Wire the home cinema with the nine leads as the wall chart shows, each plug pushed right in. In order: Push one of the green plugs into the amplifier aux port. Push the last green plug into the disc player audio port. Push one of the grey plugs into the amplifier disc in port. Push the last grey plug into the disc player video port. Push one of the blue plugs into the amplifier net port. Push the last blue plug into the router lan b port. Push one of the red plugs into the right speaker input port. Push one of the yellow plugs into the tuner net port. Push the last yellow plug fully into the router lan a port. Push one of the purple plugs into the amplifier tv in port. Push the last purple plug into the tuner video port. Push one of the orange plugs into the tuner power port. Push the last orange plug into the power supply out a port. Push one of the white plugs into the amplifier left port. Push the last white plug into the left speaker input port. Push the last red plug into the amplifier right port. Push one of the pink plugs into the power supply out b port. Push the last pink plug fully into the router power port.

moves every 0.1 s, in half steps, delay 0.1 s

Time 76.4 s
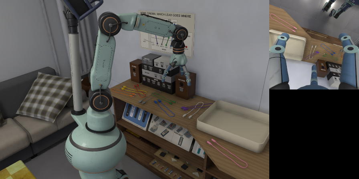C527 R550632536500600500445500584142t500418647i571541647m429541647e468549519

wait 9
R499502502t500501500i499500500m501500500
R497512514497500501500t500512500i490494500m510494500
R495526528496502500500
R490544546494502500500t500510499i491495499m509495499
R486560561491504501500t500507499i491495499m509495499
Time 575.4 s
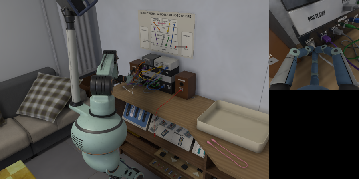C527 R498714717590529534507566425003t500489646i509505640m494506640e447630640

Rt500499501
R508498507t500503501
Rt500504500
hold
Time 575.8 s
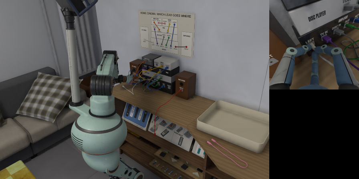C527 R498714717590529534507566425007t500484647i509506639m494506639e447630640

Rt500490499i491494493m506494493
Rt500486494
Rt500485487
Rt500490487i493496494
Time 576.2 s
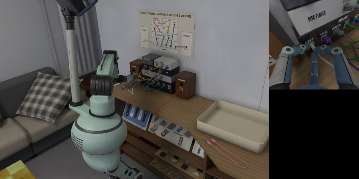C527 R499714717590529534507565425014t500474641i509505638m493505638e447630640

R503496508t500498492m506495495
R489492506t500502497
R471482501i494497495
R448466494500494500500t500503500m506496495
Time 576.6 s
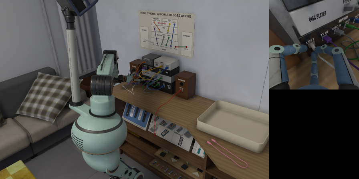C527 R498714717590529534507566425015t500472633i509505638m493504637e447630640

R431450483497490503500t500505500
R432432470493484506500t500506500
R435416463490476509500t500504500
R439408458490468513500t500507500i507506498m491507498
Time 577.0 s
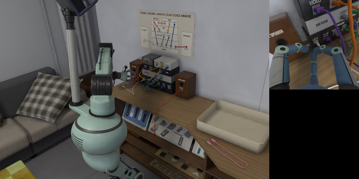C527 R482699712583534544515563424007t500478633i507502635m495501635e440607635

R446414458492464520500t500503500i509507498m489508498
R453430466493460527500
R460452475493460532500m494504500
R466468482493460534500
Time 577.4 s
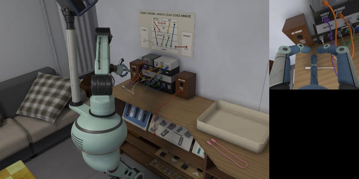C527 R471685706564547561525563426019t500481633i515509633m485508633e442586623

R469478487490460535500
R469484492486460535500
R468490493482462534500
R468498498478464532500
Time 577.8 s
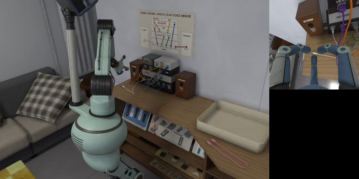C527 R463681704530564571530564429021t500481633i516509633m484509633e449571611

R469502502472464532500
R476510505467472532500
R478518511463476532500
R481532520460472523500
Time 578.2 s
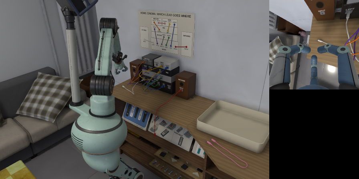C527 R455684704495583556533554422022t500481633i516509633m484509633e456570608

R491548529461470510500
R508574538467476502500
R523592544475484498500
R525594540482492497500
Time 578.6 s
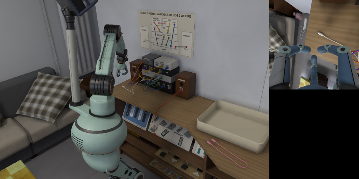C527 R455697710484593534544537418022t500481633i516509633m484509633e458581619

R519584532489496495500
R511572520
R506562511498500499500
R504546506
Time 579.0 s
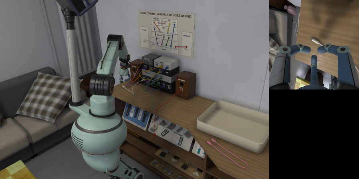C527 R459714716485595526547530417022t500481633i516509633m484509633e460600630

R501534503501500498500
R500516500
hold
hold
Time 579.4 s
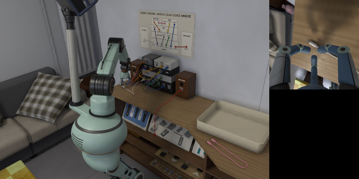C527 R459720716486596525548529417022t500481633i516509633m484509633e461606632

Rt500487506
Rt500475510
Rt500476508
Rt500482504
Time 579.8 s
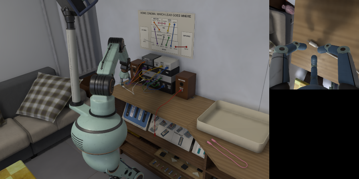C527 R459720716486596526548529417033t500464641i516509633m484509633e461606632

hold
Rt500496500
hold
Rt500501499
Rt500501499
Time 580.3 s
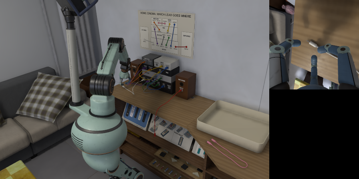C527 R459720716486596526548529417041t500452641i516509633m484509633e460606632

Rt500501499
Rt500501499
hold
R500504500500498500500
R500516504500494500500
R500528506500488500500
R500532506500490500500
R500534504500494500500
